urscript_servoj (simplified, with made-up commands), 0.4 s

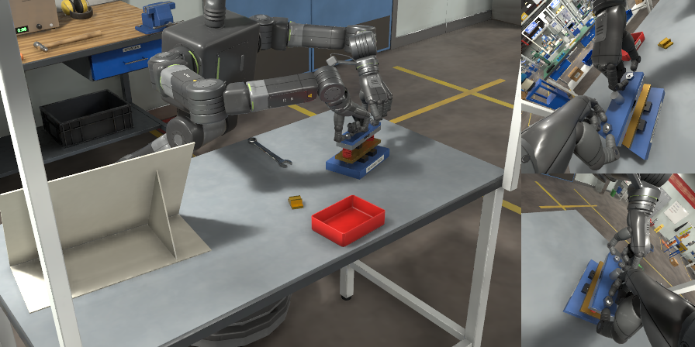R joints 105 32 -90 79 116 -64 -39, 566 -64 99, 0 -1 -100, 14 99 -1, 14, tips 18 27 106, 17 68 108, 6 44 72, -10 41 63, -22 40 56. L joints 93 34 -73 99 71 -72 26, 563 64 100, -1 1 -100, -79 61 1, 14, tips 18 -27 106, 17 -69 108, 6 -44 72, -9 -40 64, -21 -39 56. Torso joints 179. Base. Camera 1408 -1533 909, -54 69 -47, 80 60 -4
right: servoj([1.8352, 0.5507, -1.5763, 1.3823, 2.0253, -1.1107, -0.6825])
right: rq_move(218)
right: set_thumb([0.018, 0.027, 0.106])
right: set_index([0.017, 0.068, 0.108])
right: set_middle([0.006, 0.044, 0.072])
right: set_ring([-0.010, 0.041, 0.063])
right: set_little([-0.022, 0.040, 0.056])
left: servoj([1.6245, 0.5947, -1.2661, 1.7202, 1.2316, -1.2506, 0.4534])
left: rq_move(218)
left: set_thumb([0.018, -0.027, 0.106])
left: set_index([0.017, -0.069, 0.108])
left: set_middle([0.006, -0.044, 0.072])
left: set_ring([-0.009, -0.040, 0.064])
left: set_little([-0.021, -0.039, 0.056])
set_torso([0.179])
set_base([0.000, 0.000, 0.0000])

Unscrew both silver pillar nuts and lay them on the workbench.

right: servoj([2.0564, 0.6048, -1.8633, 1.6959, 1.5759, -0.8293, 0.4029])
right: set_middle([0.006, 0.043, 0.074])
right: set_ring([-0.010, 0.041, 0.066])
right: set_little([-0.021, 0.039, 0.059])
left: servoj([1.5821, 0.5257, -1.1703, 1.4258, 1.6880, -1.2958, -0.5071])
left: rq_move(220)
left: set_thumb([0.018, -0.028, 0.107])
left: set_index([0.017, -0.067, 0.108])
left: set_middle([0.006, -0.044, 0.074])
left: set_ring([-0.010, -0.040, 0.066])
left: set_little([-0.021, -0.039, 0.059])
set_base([0.000, 0.000, 0.0004])
